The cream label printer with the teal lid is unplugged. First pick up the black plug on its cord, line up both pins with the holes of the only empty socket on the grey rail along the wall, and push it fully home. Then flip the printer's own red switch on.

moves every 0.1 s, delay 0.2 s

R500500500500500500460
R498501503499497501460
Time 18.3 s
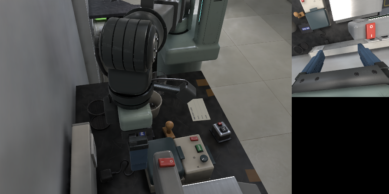C544 R495604325500600500519500402094e499556348

R494501507498492502460
R487503514497484504500
R480504521495474507461
R475506528494466510500
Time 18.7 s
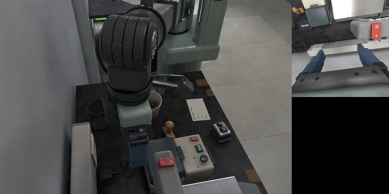C544 R492605328497600497531498405082e498557352

R473506531494463512500
R474509530495462514500
R476513528497462515500
R479519525500461517500
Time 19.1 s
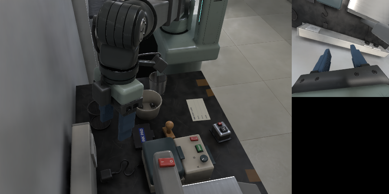C544 R481608340486598484574500433053e494561372

R482525521503461519500
R487531518505462520500
R490536515507462520500
R492539513509462521500
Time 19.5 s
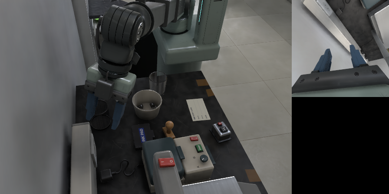C544 R473618349472593475596524484053e495574387

R494541511510464521500
R497544510512464522500
R498547508514464523500
R500547506516466523500
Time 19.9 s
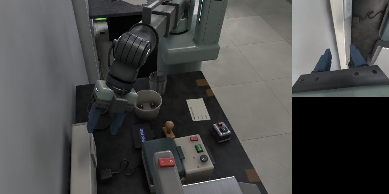C544 R471636354460586469577550539053e499593396

R501547506518467523500
R501548505519467523500
R501547505520468523500
R501545505521469523500
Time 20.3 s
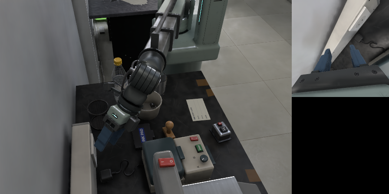C544 R470656357448578466528553580053e505615400

R501544505523470523500
R501538505521475520500
R501531504518479516500
R501522503513485512500
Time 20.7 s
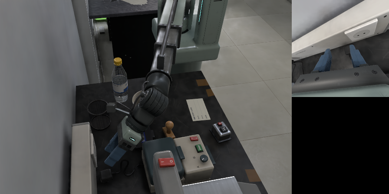C544 R471676359437569465472521594053e511636403

R501514501509490508500
R501508500505495504500
R500503500
hold
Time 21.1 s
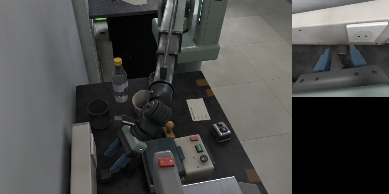C544 R471682360434567465458507591053e513643404

hold
R499501500499500500496
R498506499
R496513497498500500500
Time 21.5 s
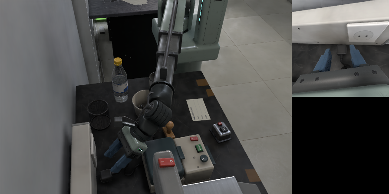C544 R471682360434567465458507591053e512644405

R494518495498500500506
R493521494498499500500
R493520494498499500500
R494516495
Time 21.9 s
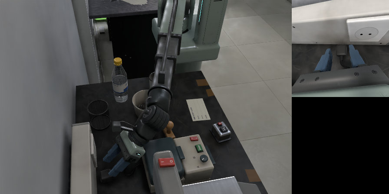C544 R469689358434566463458509590049e510650404

R495514496
R496510498
R497506499
hold
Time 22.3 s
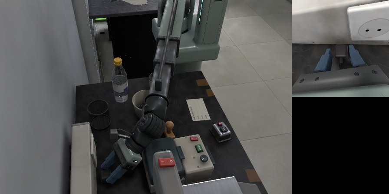C544 R467695356435565462457510590049e508656403

hold
R500500500500500500460
R500500500500500500460
R500500500500500500460
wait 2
R500500500500500500460
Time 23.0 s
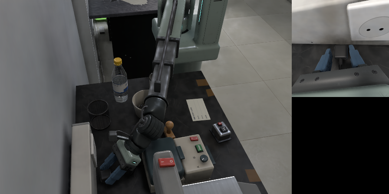C544 R466696356435565462457510590044e508656403

hold
hold
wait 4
R503495502499502498500
R505490504496506496500
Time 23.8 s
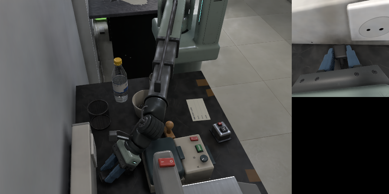C544 R466696356435565462458510590035e508656403

R505489505489515489500
R504492505483523483500
R503494506480529480500
R503494506478533479500
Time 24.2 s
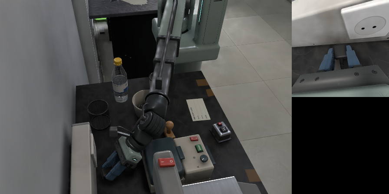C544 R468692357436568464473524593035e508651403

R503492508477535479500
R503491510477537481500
R503489513476539483500
R504488515476540486500
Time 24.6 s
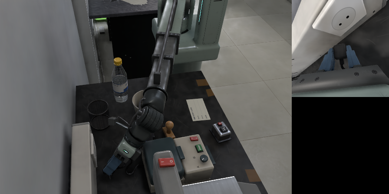C544 R469689361442576470529553579035e507644403

R504486518475540488500
R503486519474539490500
R502487518473540491500
R501489515473539492500
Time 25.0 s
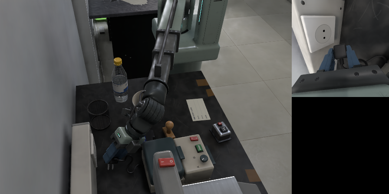C544 R471684367442578476573563527035e509639407

R500492511475537493500
R499495508476534494500
R497497505476533494500
R496499503476532494500
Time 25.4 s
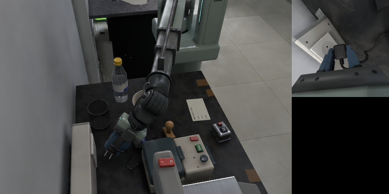C544 R471680373438576480576552462035e511638409

R496501500476532495500
R495502499476532495500
R495501499478529496500
R496501499480525497500
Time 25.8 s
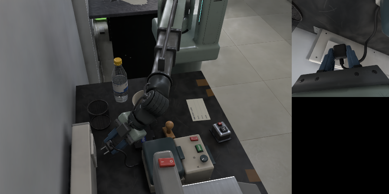C544 R469681374435575484550527418035e511639408

R497500499485518498500
R498499499491511498500
R498499500495506499500
hold
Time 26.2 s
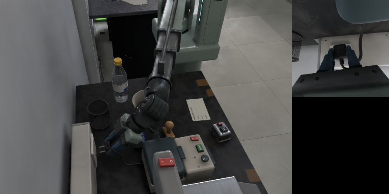C544 R468682374434574487522503403035e510640406

R499498500
hold
hold
R497499499
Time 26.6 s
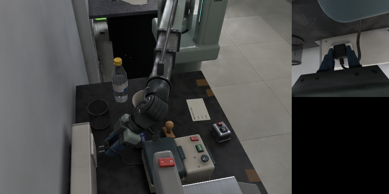C544 R468682374434574487519500402035e510640406

R495500499
R494499499
R494498499
R494498499
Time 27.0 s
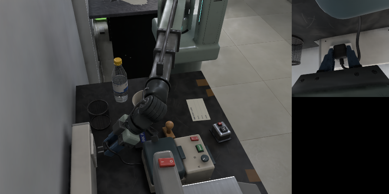C544 R467682374434574487519500402035e509640406

R494499499
R493499499
R493498499
R495498499
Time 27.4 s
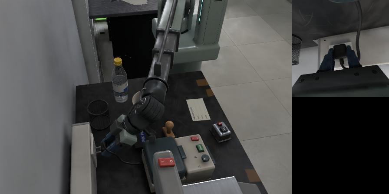C544 R464682373434574487519500402035e507640405

hold
hold
hold
R495498498
R492498498
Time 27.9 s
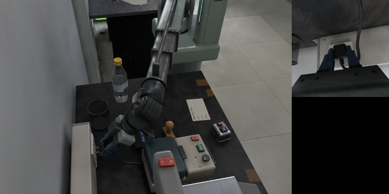C544 R464682373434574488519500402035e506640405

R491498498
R489498497
R489498497
R489498497
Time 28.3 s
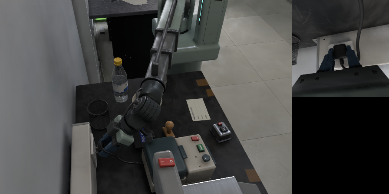C544 R462682373434574487519500402035e504640405

R487498497
R485498497
hold
R488498497
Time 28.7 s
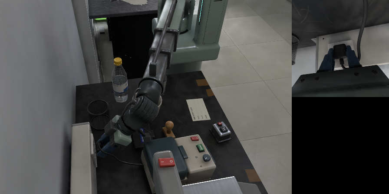C544 R461682373435575487519500402035e503639404

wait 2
R493498498
R497498499
R500498500
R503498500
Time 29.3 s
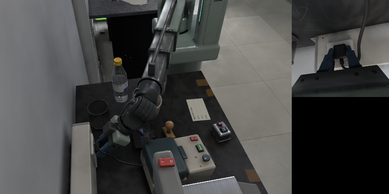C544 R460682373435575487519500402035e503640404

hold
hold
R503498500500500500514
R503498500500500500512
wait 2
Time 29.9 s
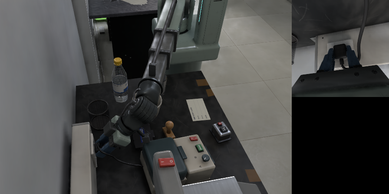C544 R460682373434574487519500402035e503640404

R501499499
hold
hold
hold
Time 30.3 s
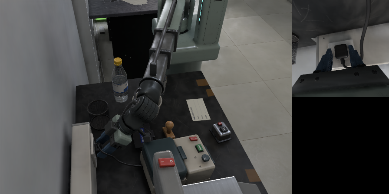C544 R461682373434574487519500402046e504640405

R504494498
R510488499
R520479500
R529474501499500499460
R543473501498500496460
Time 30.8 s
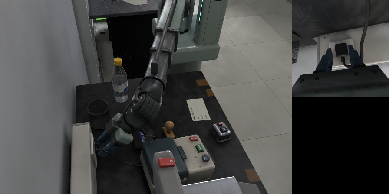C544 R463679374434574488518500402045e507636406

R557475498497499493460
R558483504499500492460
R559489507500500491466
R561494509502499490500
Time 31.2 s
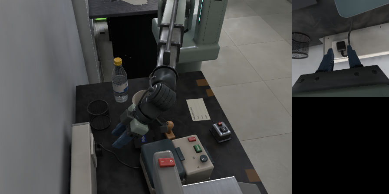C544 R481670375439578488516498401029e521626407

R561497509503497490500
R558500508503496491500
R557502508504496492500
R552505507504497492500
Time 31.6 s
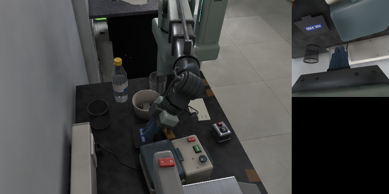C544 R506667379450586489518498402000e537621410

R546507505503498492500
R541507504502499492500
R534507504502499493500
R524506503501499495500
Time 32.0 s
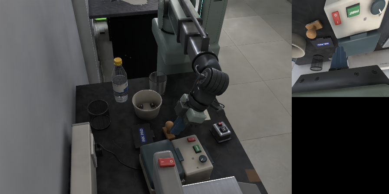C544 R527669381460591491521500402000e549620411

R515504501501500497500
R508502500
R502501500500500499500
hold
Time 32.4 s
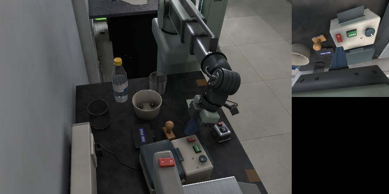C544 R536671382466594493522500402000e553621411

hold
R497505499500498500500
R495509498500495500500
R493513498500494500500
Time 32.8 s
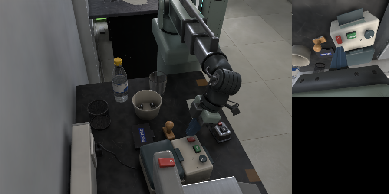C544 R536672382467594492522500402000e553621411

R494513498500494500500
R496511499500495500500
R498508499
R499507500
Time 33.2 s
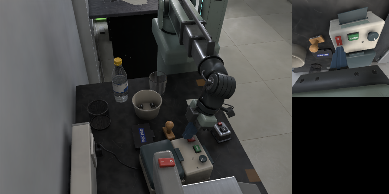C544 R534677381467594490530500405000e550626412

R500506500
R501504500
hold
hold
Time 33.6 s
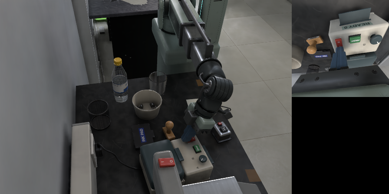C544 R533679381467594489531500405000e550628412

R501495500
R501487500
R504474501
R509465503500500500540
R518460506500500500540
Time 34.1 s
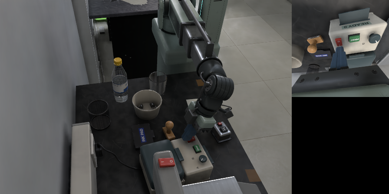C544 R534675381467594489531500405000e551623412

R525460508500500500540
R525467508500500500540
R522474507500500500540
R515483505500500500540
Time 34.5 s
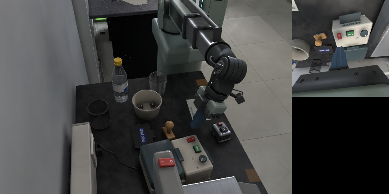C544 R542659384468594489532500405002e558609415

R509490503501500500540
R504495501500501500540
R501498500500501500540
R500500501500500500540
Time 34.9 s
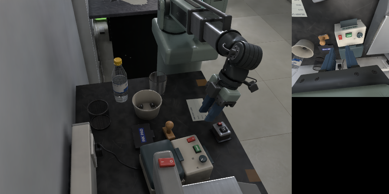C544 R548652386467594489532500405038e562604416

R500500500500500500540
R500500500500500500534
hold
hold
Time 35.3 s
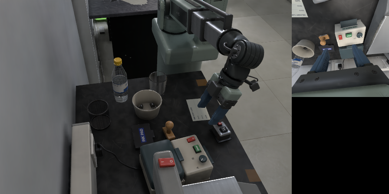C544 R548652386467594489531500405074e562604416

hold
hold
hold
hold
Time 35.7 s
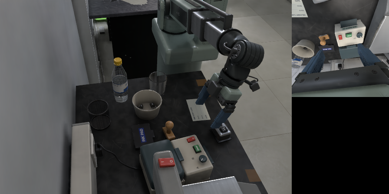C544 R548652386467594489531500405094e562604416

hold
hold
hold
hold
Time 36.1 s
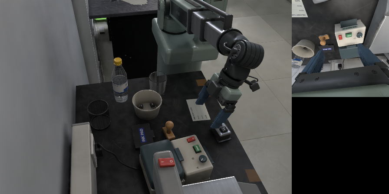C544 R548652386467594489531500405094e562604416

hold
hold
hold
hold
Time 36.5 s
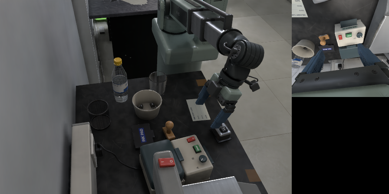C544 R548652386467594489531500405094e562604416

done
